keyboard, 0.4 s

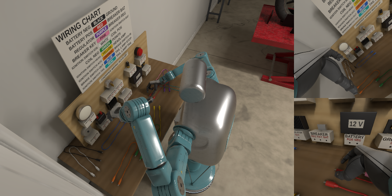R -44 1095 933, -39 76 -51, -80 0 60, 19, tips 15 23 125, 16 71 125, 6 43 74. L -147 644 381, 0 100 0, 87 0 -49, 96, tips 15 12 123, 21 -106 124, 4 -106 125. Base. Camera 1927, -5 78 62, 100 6 0

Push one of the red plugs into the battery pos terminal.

R> a2 f9 s2 q1
